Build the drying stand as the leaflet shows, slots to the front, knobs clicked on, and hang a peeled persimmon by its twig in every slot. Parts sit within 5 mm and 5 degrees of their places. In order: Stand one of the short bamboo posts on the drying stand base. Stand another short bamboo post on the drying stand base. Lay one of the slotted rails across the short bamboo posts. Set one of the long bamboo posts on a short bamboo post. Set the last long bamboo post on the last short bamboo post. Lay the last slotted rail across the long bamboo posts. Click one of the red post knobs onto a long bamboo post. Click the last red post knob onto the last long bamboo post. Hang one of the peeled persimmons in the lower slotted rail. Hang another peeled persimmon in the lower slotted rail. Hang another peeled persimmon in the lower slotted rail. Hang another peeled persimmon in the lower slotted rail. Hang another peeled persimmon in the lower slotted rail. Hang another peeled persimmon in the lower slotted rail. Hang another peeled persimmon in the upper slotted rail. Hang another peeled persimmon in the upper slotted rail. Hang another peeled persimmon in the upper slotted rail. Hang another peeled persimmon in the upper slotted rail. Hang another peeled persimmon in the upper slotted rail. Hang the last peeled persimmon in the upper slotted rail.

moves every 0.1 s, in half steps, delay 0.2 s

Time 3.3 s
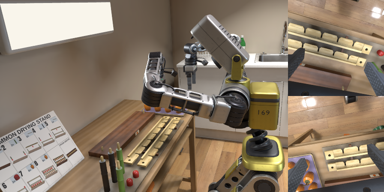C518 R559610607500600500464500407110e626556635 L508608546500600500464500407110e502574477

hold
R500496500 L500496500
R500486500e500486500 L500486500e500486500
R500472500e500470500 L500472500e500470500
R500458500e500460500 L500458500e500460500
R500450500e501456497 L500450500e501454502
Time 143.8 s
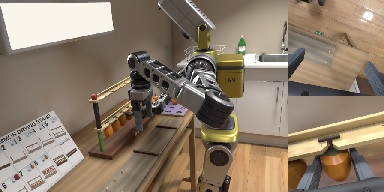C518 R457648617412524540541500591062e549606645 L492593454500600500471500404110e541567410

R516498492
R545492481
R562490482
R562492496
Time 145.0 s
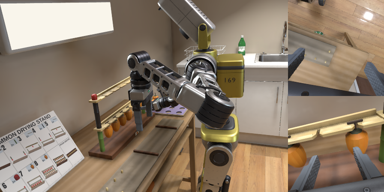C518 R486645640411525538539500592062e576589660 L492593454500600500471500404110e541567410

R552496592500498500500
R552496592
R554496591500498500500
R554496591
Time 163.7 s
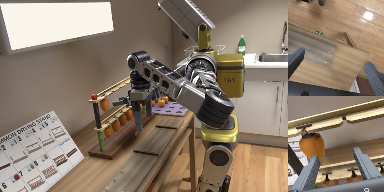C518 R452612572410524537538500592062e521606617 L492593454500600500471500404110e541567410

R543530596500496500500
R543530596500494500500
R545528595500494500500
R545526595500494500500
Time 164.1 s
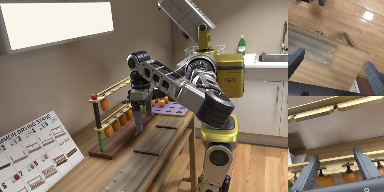C518 R462618593409524533534500594062e537604639 L492593454500600500471500404110e541567410

R545528595500494500500
R545528595500496500500
R545528595500496500500
R545528595500494500500
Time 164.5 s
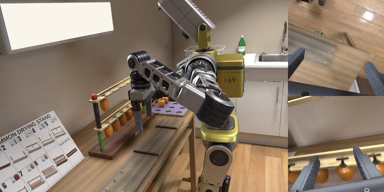C518 R473625616407524529530500596062e563593658 L492593454500600500471500404110e541567410

R545528595500494500500
R545528595500494500500
R545528595500494500500
R545528595500494500500
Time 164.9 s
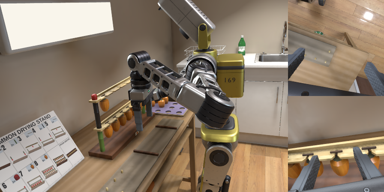C518 R482630634406524525526500597062e578583662 L492593454500600500471500404110e541567410

R545528595500496500500
R545528595500496500500
R543528596500494500500
R545528595500494500500
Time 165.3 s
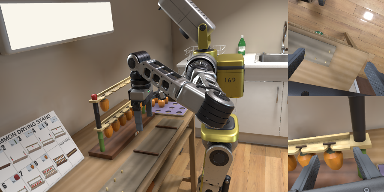C518 R492637657405524520521500598062e592571663 L492593454500600500471500404110e541567410

R543528593500494500500
R543528593500494500500
R543528593500496500500
R545528592498496501500
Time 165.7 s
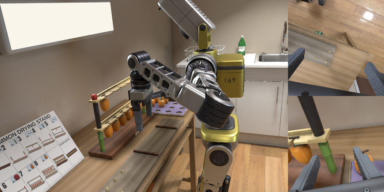C518 R502643678404524516516499599062e594569663 L492593454500600500471500404110e541567410

R543528589498494501500
R535524577
R526516559500498500500
R516508532
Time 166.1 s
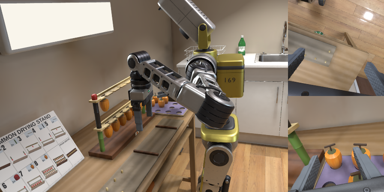C518 R511649697404524512512500599062e591575663 L492593454500600500471500404110e541567410

hold
hold
R500500500
R500504500500500500497
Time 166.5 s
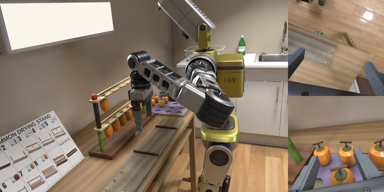C518 R513650701404524511512500599062e590576663 L492593454500600500471500404110e541567410

R500524500
R500546500500500500497
R500554500
R500552500
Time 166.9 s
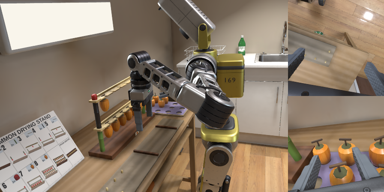C518 R513655701404524511512500599058e588581662 L492593454500600500471500404110e541567410

R500548500
R500540500
R500524500
hold
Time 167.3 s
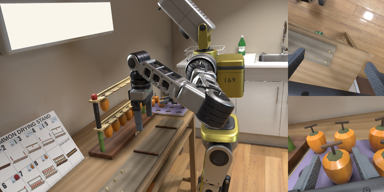C518 R513664701404524511512500599058e584589660 L492593454500600500471500404110e541567410

hold
hold
R500500500500500500497
hold
R500500500500500500497
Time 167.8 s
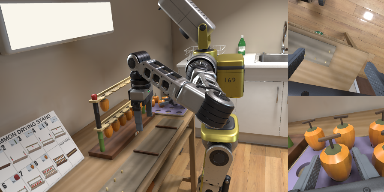C518 R513666701404524512512500599058e583592659 L492593454500600500471500404110e541567410

hold
R500500500500500500497
hold
R500500500500500500497
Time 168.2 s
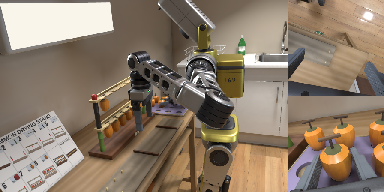C518 R513666701404524512512500599051e583592659 L492593454500600500471500404110e541567410

hold
R500484500500502500497
R498454497
R490434485502502499497
R482436464500504500500
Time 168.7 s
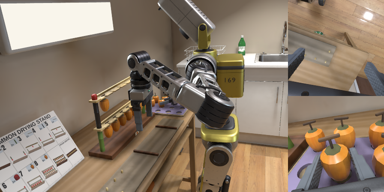C518 R513664701404524512513500599049e583591660 L492593454500600500471500404110e541567410

R471446440500506500500
R461456421500506500497
R455462408500506500500
R454464406500508500500
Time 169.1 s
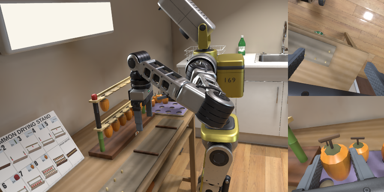C518 R507650689405524517517500598049e592574663 L492593454500600500471500404110e541567410

R454466406500508500500
R453468404500506500500
R453468404501506502500
R453466404499508503500
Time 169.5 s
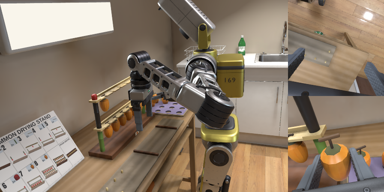C518 R497643669406525523523500597049e593572663 L492593454500600500471500404110e541567410

R454466406500508500500
R454466406500506500500
R454468406500506500500e450544496
R454468406500508500500
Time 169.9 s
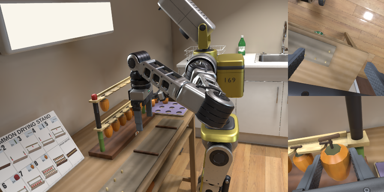C518 R487635648407524528529500596049e587579663 L492593454500600500471500404110e541567410

R452466407500508500500
R454466406500508500500
R455466408501506502500
R455464408501506502500
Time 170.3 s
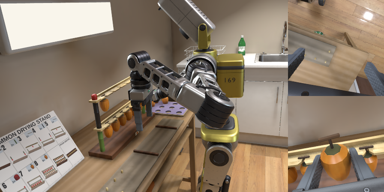C518 R477628627409525534535500594049e573591660 L492593454500600500471500404110e541567410

R454464406500508500500
R454462406500508500500e396550434
R455462408500508500500e396538427
R455462408500508500500e401530416
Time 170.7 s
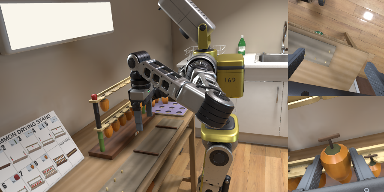C518 R468621610411524538539500592049e558602652 L492593454500600500471500404110e541567410

R455462408500508500500
R455460408501508502500
R460464416500506500500
R467470431498504501500
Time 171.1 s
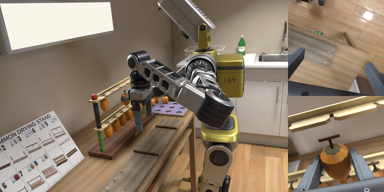C518 R457612587414524545546500589049e532609629 L492593454500600500471500404110e541567410

R479480456498504501500
R493492481
hold
R500500500
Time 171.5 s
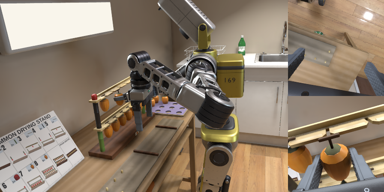C518 R452608577415525547549500587049e524609617 L492593454500600500471500404110e541567410

hold
R491500504
R474502512500498500500
R466504517
R466502514
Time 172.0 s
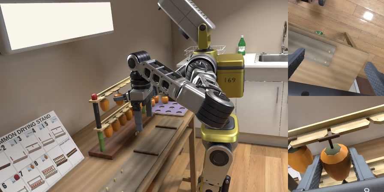C518 R452608577415524547548500587049e524608617 L492593454500600500471500404110e541567410

R470500512
R473500510
R482504509
R491506504
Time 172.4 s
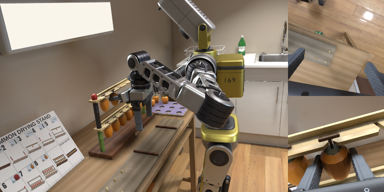C518 R444608580415524546548500588049e523607619 L492593454500600500471500404110e541567410

R498506501
hold
hold
R500500500
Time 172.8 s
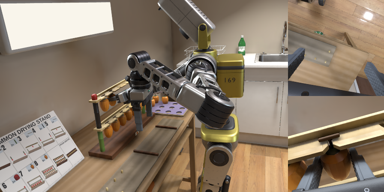C518 R442609582415525546548500588049e523607619 L492593454500600500471500404110e541567410

hold
R500500500500500500513
hold
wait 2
R516498492
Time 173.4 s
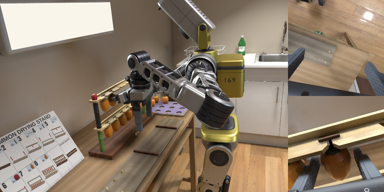C518 R442610582415524546548500588062e523607619 L492593454500600500471500404110e541567410

R543492477
R559492477
R558496494
R551506527502502499500
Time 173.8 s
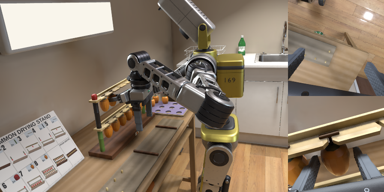C518 R446609579415525546548500588062e523607618 L492593454500600500471500404110e541567410

R545516562
R544522586500502500500
R546522597
R546524597500504500500
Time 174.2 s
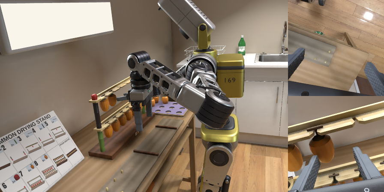C518 R459610587415525547548500588062e533609630 L492593454500600500471500404110e541567410

R546524597e580474579
R546524597e585464576
R547524598500502500500e589458569
R545522599e591450560
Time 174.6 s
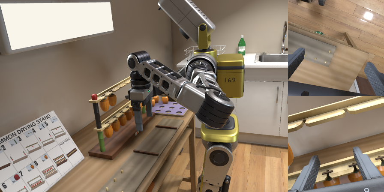C518 R469615608416525548550500587062e551604647 L492593454500600500471500404110e541567410

R546522597500504500500
R546524597
R546524597500502500500
R547524598500502500500
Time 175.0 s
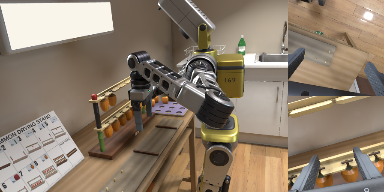C518 R479621629417525550551500586062e571593659 L492593454500600500471500404110e541567410

R547524598500502500500
R547524598500502500500
R546524597500502500500
R546524597500504500500
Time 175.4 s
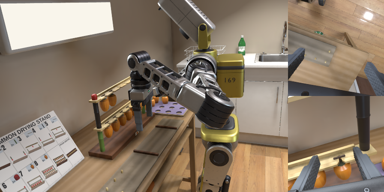C518 R487625648417524550552500585062e583582663 L492593454500600500471500404110e541567410

R546524597
R547524598
R547526598500502500500
R546528597500504500500
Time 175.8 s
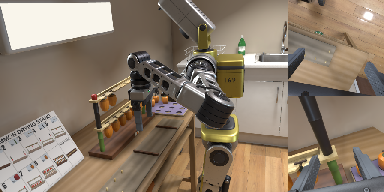C518 R499631672418524552554500584062e594568663 L492593454500600500471500404110e541567410

R545530595
R545532595
R546534594500502500500
R545540592500504500500
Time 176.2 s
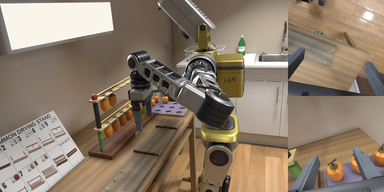C518 R507636690419524553555500584062e596566663 L492593454500600500471500404110e541567410

R544542591
R538540580
R531536566499502498500
R520524542
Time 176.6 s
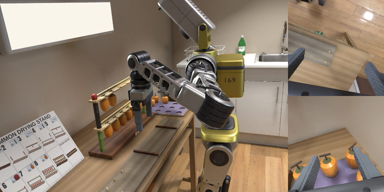C518 R518646713419524554556500583062e594572663 L492593454500600500471500404110e541567410

R509510518500502500500
hold
hold
R503524501500502500496
